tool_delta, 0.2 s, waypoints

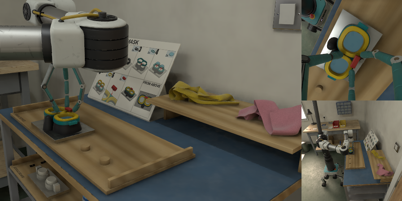R -266 298 933, -1 100 -1, 76 1 65, 46, tips 0 -29 199, 25 15 199, -26 15 199. Base. Camera 380, 0 28 96, 100 -1 0

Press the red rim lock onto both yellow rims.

R500499497500500500501t500500500i500500500m500500500 B500500500
